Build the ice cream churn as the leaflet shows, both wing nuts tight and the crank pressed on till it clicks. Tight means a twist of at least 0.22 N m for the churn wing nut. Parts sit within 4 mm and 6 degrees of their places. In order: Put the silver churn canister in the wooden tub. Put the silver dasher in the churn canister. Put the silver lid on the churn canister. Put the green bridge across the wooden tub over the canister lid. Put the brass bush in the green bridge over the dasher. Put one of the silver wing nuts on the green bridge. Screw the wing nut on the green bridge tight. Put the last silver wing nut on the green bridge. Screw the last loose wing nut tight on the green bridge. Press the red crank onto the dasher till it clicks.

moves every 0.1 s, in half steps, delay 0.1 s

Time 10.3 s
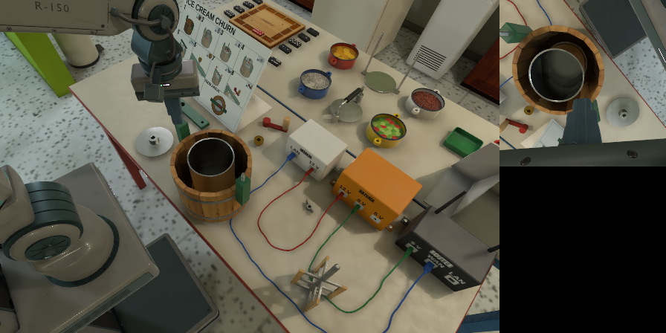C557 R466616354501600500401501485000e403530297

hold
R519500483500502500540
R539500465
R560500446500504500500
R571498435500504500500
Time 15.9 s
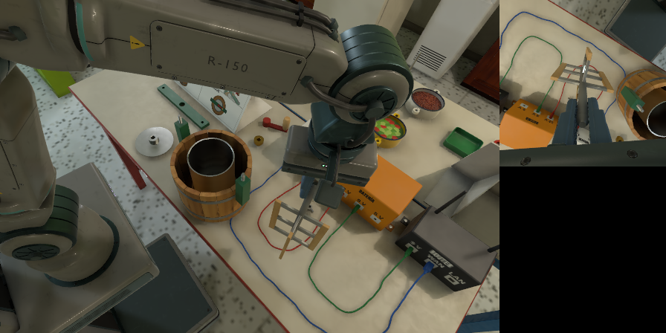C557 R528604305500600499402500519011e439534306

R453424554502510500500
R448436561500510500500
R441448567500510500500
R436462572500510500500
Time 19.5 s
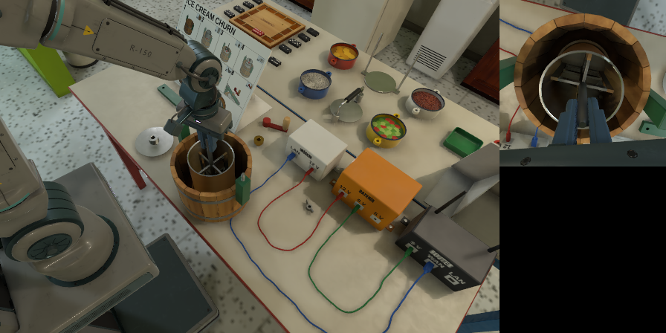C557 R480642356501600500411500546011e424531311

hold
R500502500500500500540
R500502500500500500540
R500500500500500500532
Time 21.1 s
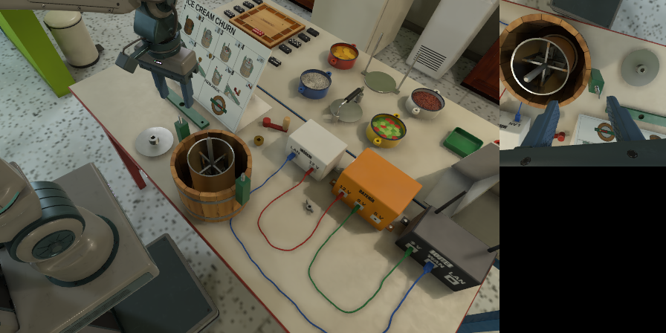C557 R461618372500600500410500543055e412530304

R430552561500498500500
R440574552500496502500
R452588544502496502500
R459596536
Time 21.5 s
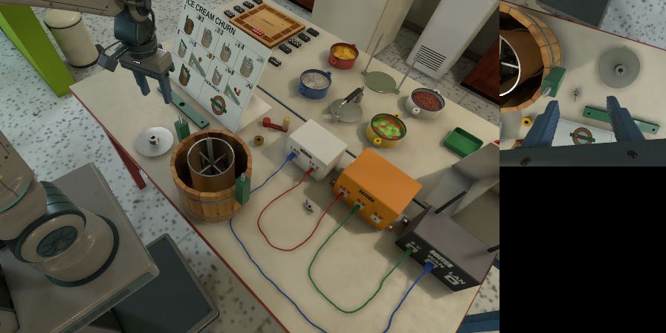C557 R446631385500600500409500542055e415530311

R460598532502498500500
R462600533500496500500
R462600533
R464598533502496500500
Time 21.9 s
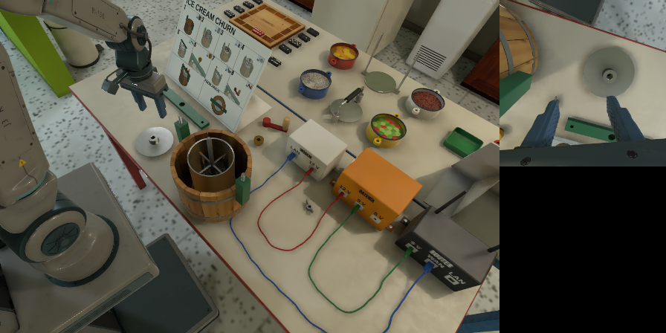C557 R438650391500600500408500540055e423534325

R464598531
R464596531
R469586527500498502500
R476572520
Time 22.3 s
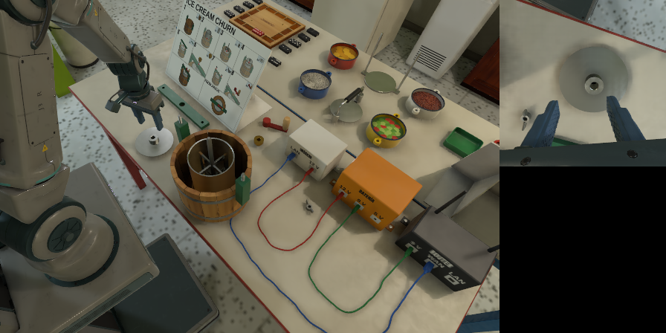C557 R429674398500600500408500539055e428542344

R488552511502498500500
R495534505
R500516500
hold
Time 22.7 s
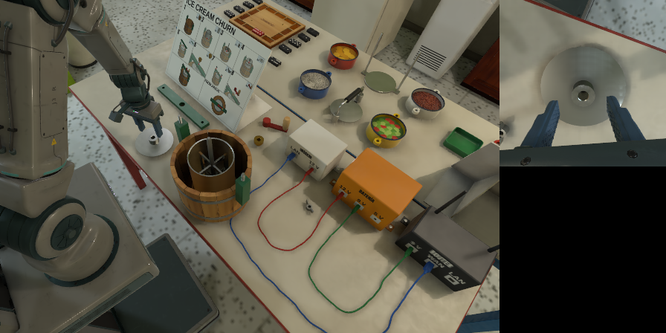C557 R426684400500600500407500537055e428549355

hold
hold
R498514500
R496530501
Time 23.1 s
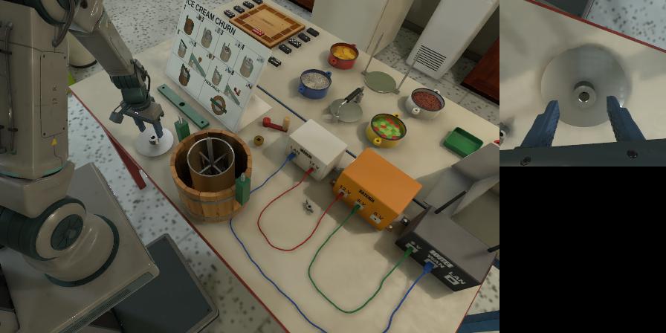C557 R427684400500600500407500537055e428549355

R497538503
R500538500
R500528500
R500518500
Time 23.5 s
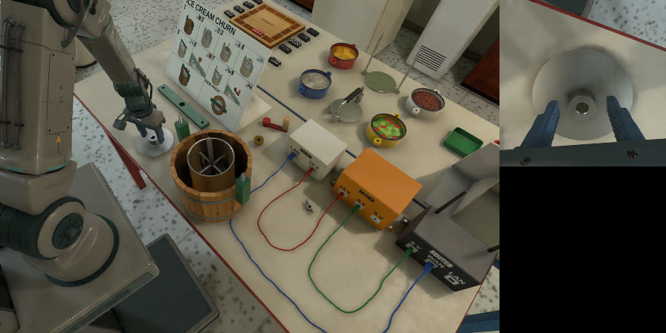C557 R426693400500600500407500537055e428554361

R500508500
hold
hold
R500500500500500500460
R500500500500500500460
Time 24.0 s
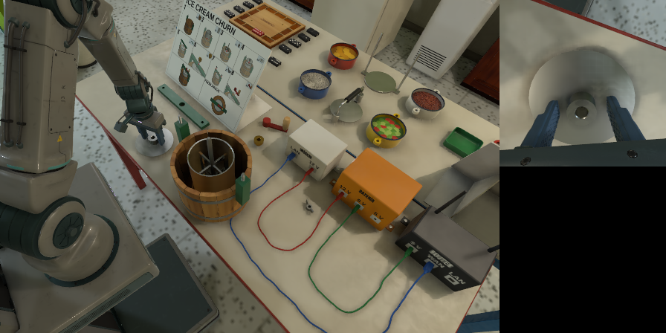C557 R426694401500600500407500537055e428555362

R500500500500500500460
R500500498500500500470
hold
hold
hold
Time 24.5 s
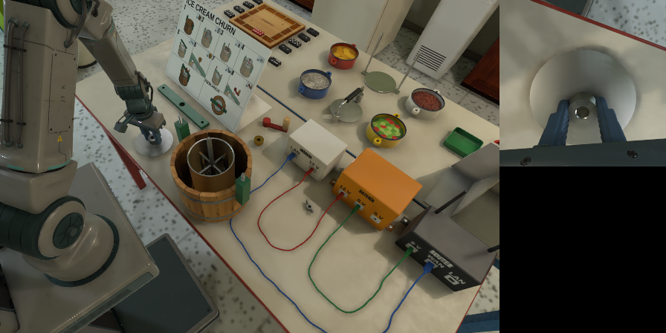C557 R426694400500600500407500537030e428555363

R502474500
R505446497
R513420487
R520402481
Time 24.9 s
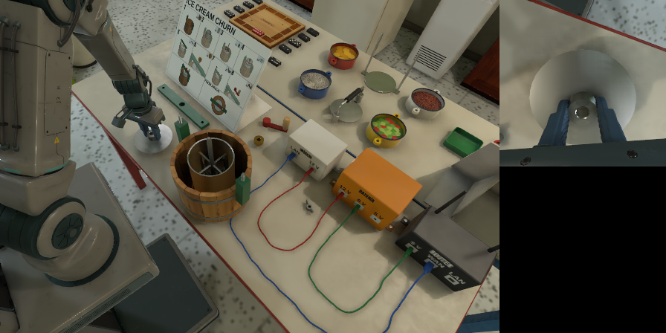C557 R427687400500600500407500537030e428552358

R526394478
R526392478
R526392478498500500500
R526392478
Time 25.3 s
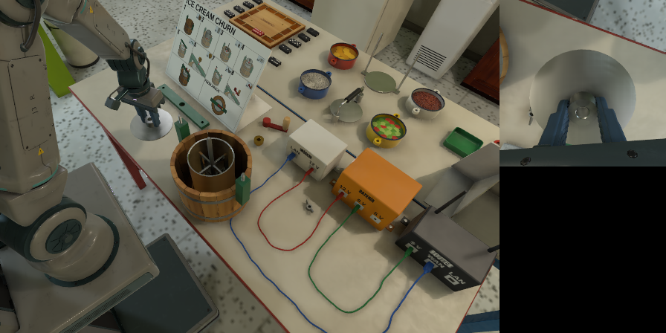C557 R432664395500600501407500537030e428540339

R526394478
R526394478
R526392478
R528394477
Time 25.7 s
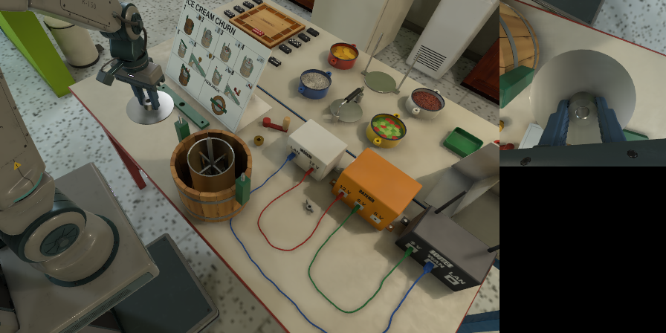C557 R438640391500600500407500537030e421533321

R537400471
R547412461498502500500
R564438447
R576468436
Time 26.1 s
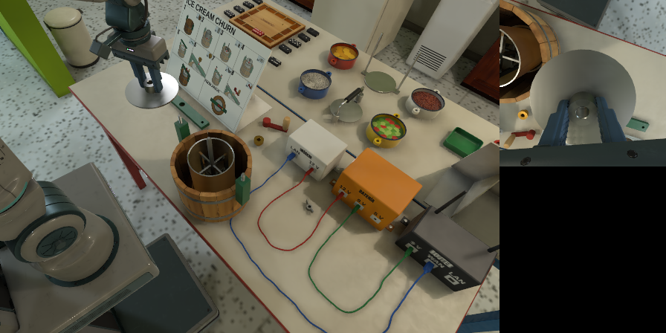C557 R447620383500600500407500538030e414530309

R583490430
R584500428500500500500
R586508427
R583514430
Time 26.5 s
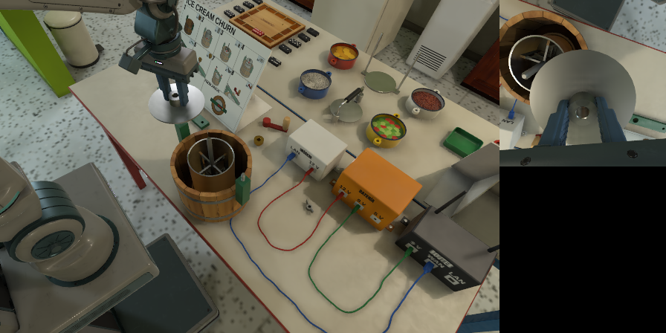C557 R465618369499600500407499538030e412530304

R572520439
R557524452
R533526472
R514524489
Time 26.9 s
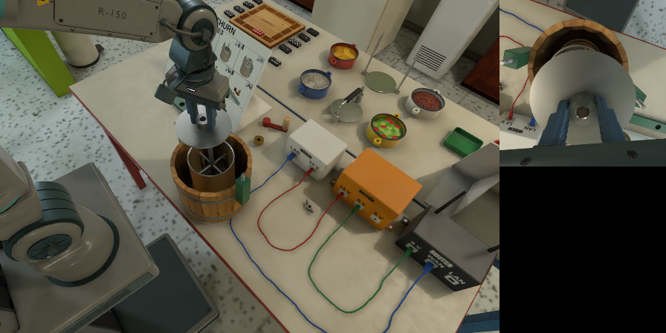C557 R480623357499600500407499538030e416530305

R502516498
hold
hold
hold
R498512500
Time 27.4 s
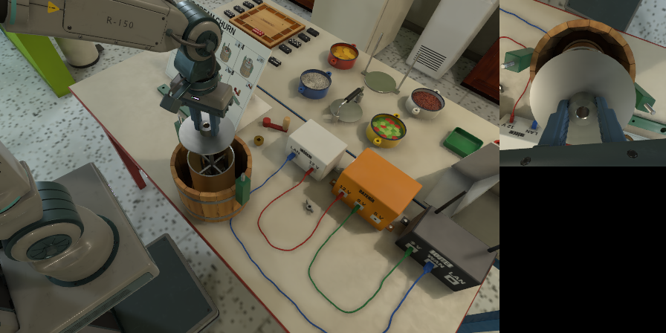C557 R480626356500600500407500538030e417530306

R498530500
R500542502
R500548502
R500558500
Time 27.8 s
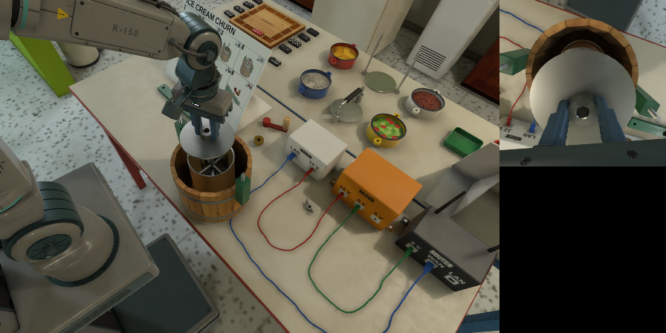C557 R480630356500600500407500538030e419530307

R502562498
R502552500
R500540500
R500528500
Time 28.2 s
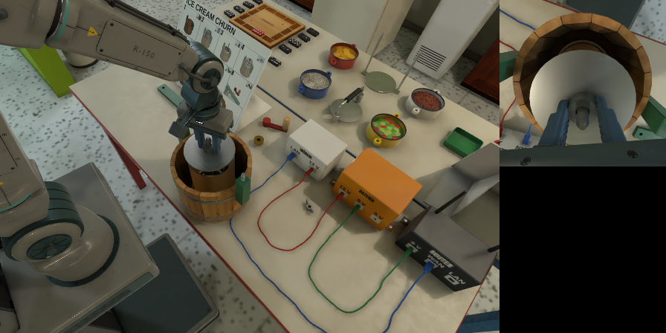C557 R480643356500600500407500538030e426532312

R500522498
R500512498
hold
hold
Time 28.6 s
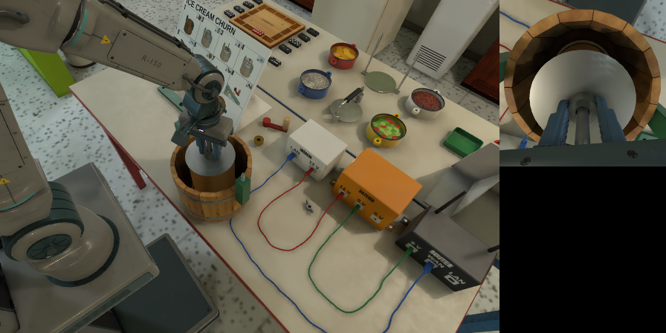C557 R480649356500600500407500538030e428532314

hold
R500500500500500500530
hold
R500498500
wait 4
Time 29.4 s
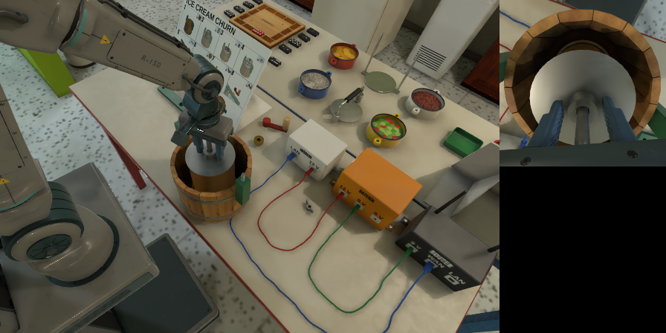C557 R480649356500600500407500538060e428532314

hold
R500488500
R500464500
R500436500
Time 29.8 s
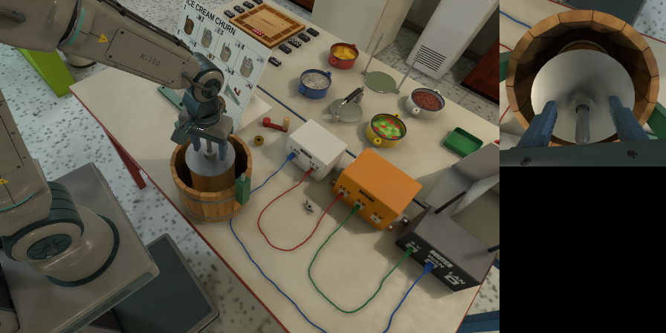C557 R480648356500600500407500538060e428532313

R498412502
R491410523498492500500
R477428554498482500500
R469460583500474500500
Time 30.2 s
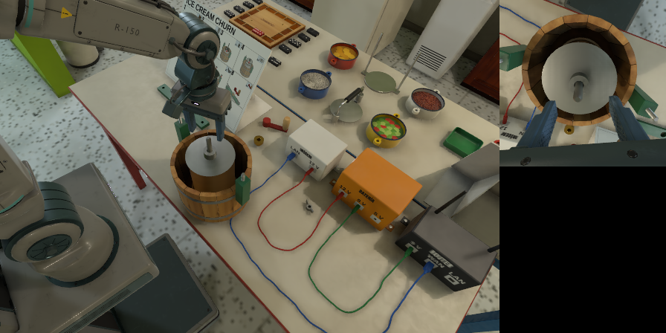C557 R479629360500600500406500534060e420531308

R464494594500470500500
R464524594500468502500
R467550589500466502500
R467562583500466500500
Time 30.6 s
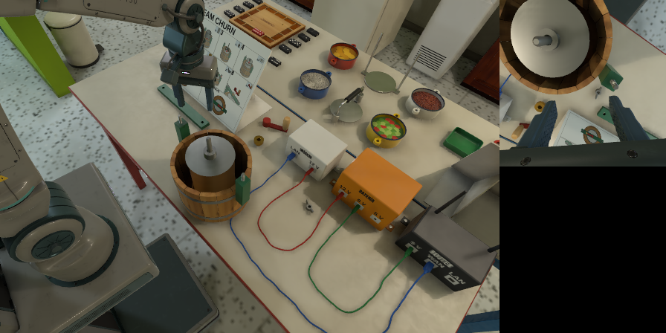C557 R472628377500600500401500515060e423532314

R467566581500468500500
R467566581502468500500
R469566581502468500500
R467564581500468500500
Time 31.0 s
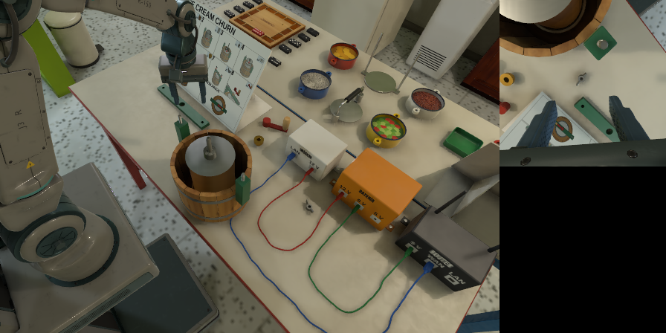C557 R463644397500600499401500487060e431536328

R467564583500468500500
R469566583502468500500
R469566581502468500500
R467564581502466500500
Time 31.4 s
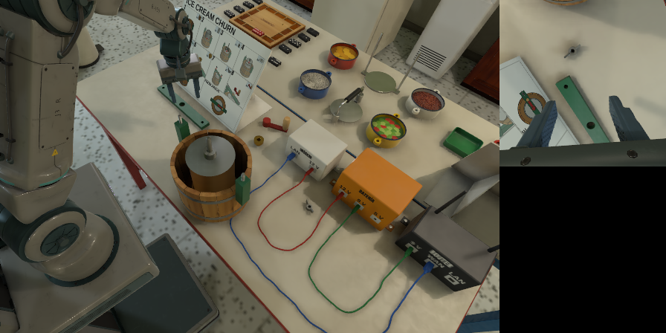C557 R456659414500600499407500464060e438545344

R467564583502466500500
R469564581500468500500
R469564581500468500500
R471562572502472500500
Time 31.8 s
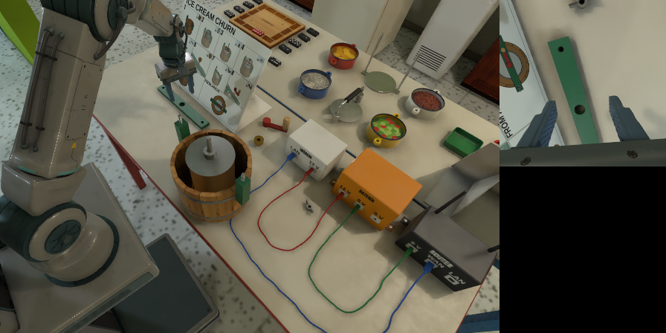C557 R448673432500600499419499442060e441558361

R476558559502476500500
R486548538502484500500
R494536518
R499522504
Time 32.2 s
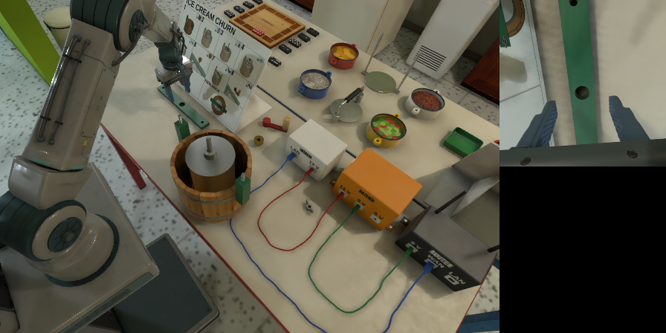C557 R444685443500600499428499430060e441571372

hold
R500500500500500500500
hold
hold
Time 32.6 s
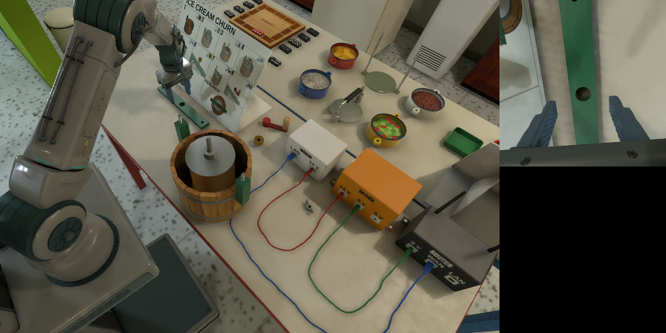C557 R444687443500600500428500430060e442573374

R502516500
R502530498
R500538498
R500536498
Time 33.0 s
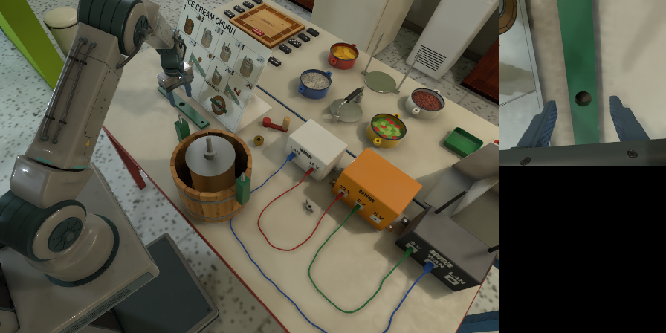C557 R444690443500600499428500430060e442575375

R502528500
R502516500
R500508500
hold
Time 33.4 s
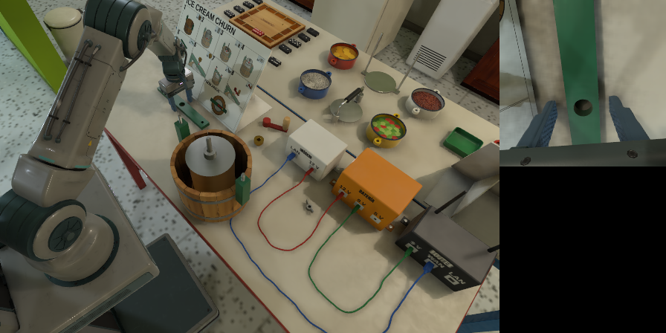C557 R444696443500600500428500430060e442578377

hold
R502498498500500500460
R502498498500500500460
R500500500500502500460
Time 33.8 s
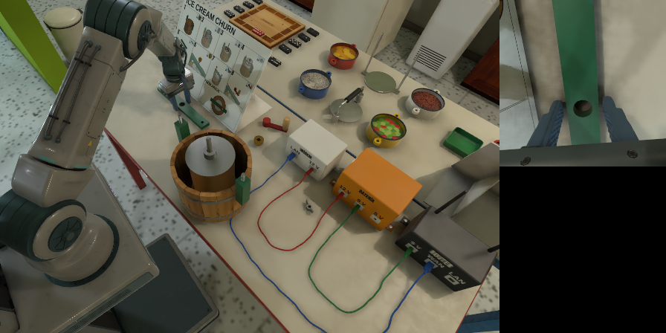C557 R444696443500600500428500430036e442578377

R500500500500502500490
R500500500502500500490
R500500500500500500490
hold
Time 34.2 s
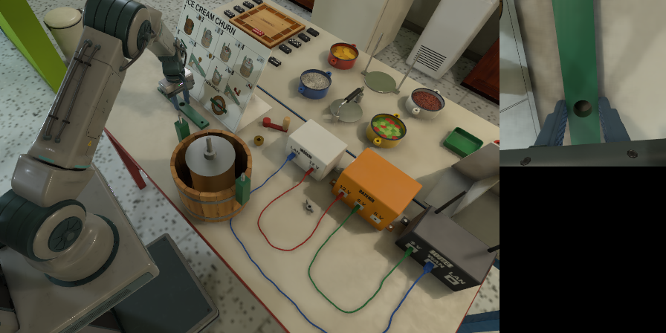C557 R444696443500600500428500431036e442578377

hold
hold
hold
R501476496
R504450491
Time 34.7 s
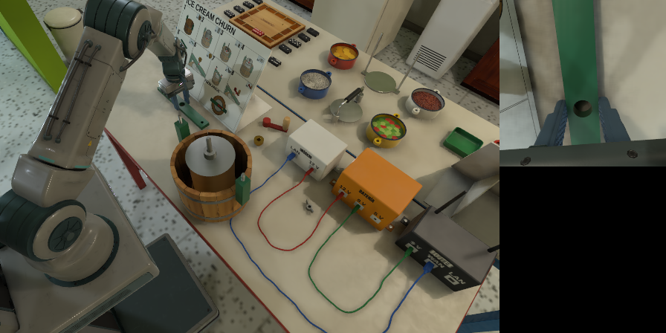C557 R444696443500600499428500431036e442578377

R511424475
R517412455
R521404446
R521404446
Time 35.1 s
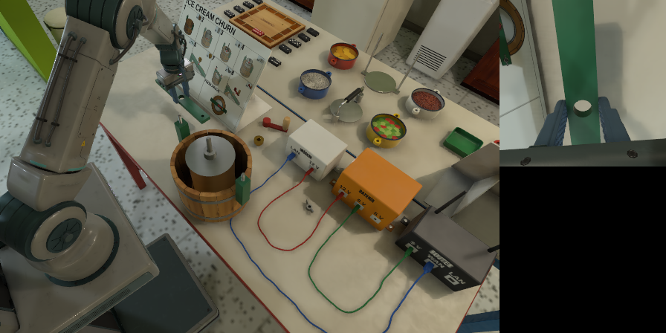C557 R447680436500600500428500431036e443567369

R521406446500500500500
R520406444
R522404444
R523406446
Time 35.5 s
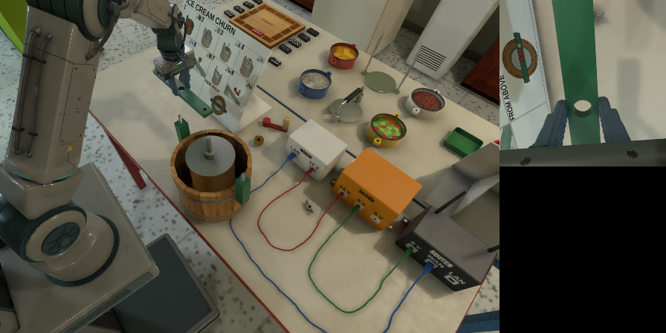C557 R451659424500600500428500431036e442553353

R523408446
R522408442
R524412435
R529420428
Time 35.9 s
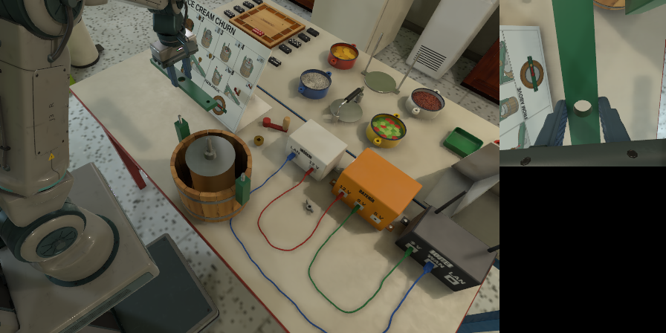C557 R457640412500600500428500431036e438542337

R531432421
R534442414
R537456408
R539470401
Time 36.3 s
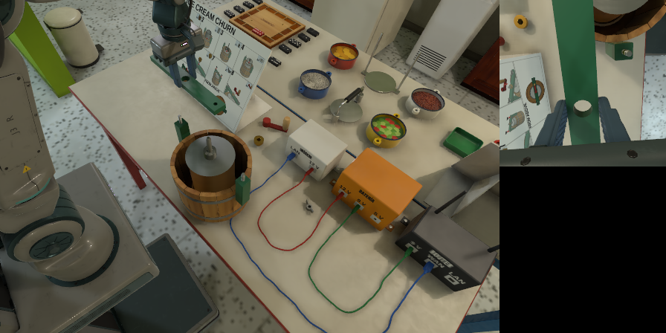C557 R463627398500600501428501430036e430534322

R541484399
R541492399
R541496399
R538498403
